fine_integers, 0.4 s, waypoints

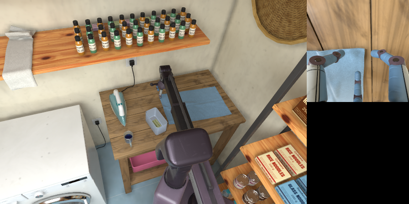R 741 529 46, 3 1 -100, 99 13 3, 72, tips 0 -44 146, 38 22 146, -38 22 146. Camera -288 156 1250, 59 25 -77, 44 -90 4
74130,52928,4586,20577,23572,470,7237,0,-4437,14628,3815,2230,14626,-3811,2196,14639

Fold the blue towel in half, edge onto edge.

80055,45321,4571,18543,25362,282,8293,0,-4865,14622,4322,2519,14619,-4321,2487,14632
